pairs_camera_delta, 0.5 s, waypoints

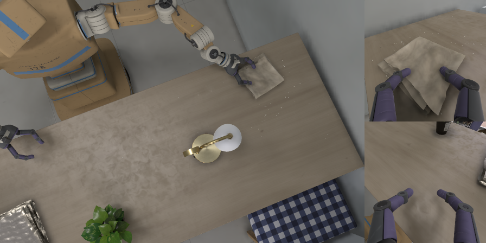R -593 110 1097, 62 47 63, -51 85 -14, 50, tips 0 -33 146, 0 33 146. L 311 -212 1224, 83 30 47, -26 95 -16, 60, tips 0 39 146, 0 -38 147. Camera 1937, 0 -17 -99

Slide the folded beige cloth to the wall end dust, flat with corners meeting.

R: position x=+0 y=+0 z=+0 grip=+1 thumb thumb_x=+0 thumb_y=+0 thumb_z=+0 index index_x=+0 index_y=+0 index_z=+0 | L: position x=-5 y=+11 z=+1 rotation rx=-0.1 ry=+1.7 rz=-20.5 grip=+1 thumb thumb_x=+0 thumb_y=+1 thumb_z=+0 index index_x=+0 index_y=+1 index_z=+0
